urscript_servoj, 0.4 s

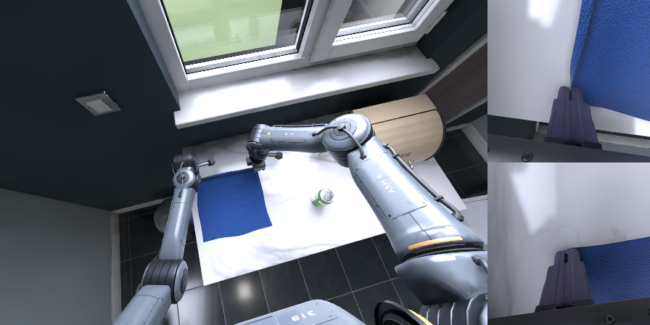R joints 71 12 -126 60 -46 1 56, 508 -148 106, 2 0 -100, -100 3 -2, 2. L joints 17 -6 -14 63 12 -80 91, 516 127 108, 2 0 -100, -100 3 -2, 2. Torso joints 771. Base. Head -14 69. Camera 214 -14 978, 35 -9 -93, -25 -97 0
servoj([1.2377, 0.2135, -2.1931, 1.0461, -0.8066, 0.0103, 0.9840]) # right
rq_move(248) # right
servoj([0.3025, -0.1086, -0.2367, 1.1013, 0.2169, -1.3981, 1.5843]) # left
rq_move(249) # left
set_torso([0.771])
set_base([0.000, 0.000, 0.0000])
set_head([-0.2519, 1.2000])

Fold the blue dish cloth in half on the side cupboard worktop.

servoj([1.3423, 0.4065, -2.1715, 1.5548, -0.7896, -0.3957, 1.1501]) # right
rq_move(255) # right
servoj([0.0537, 0.0024, -0.3634, 1.5719, 0.3077, -1.4116, 1.5970]) # left
rq_move(254) # left
set_base([0.000, 0.000, -0.0001])
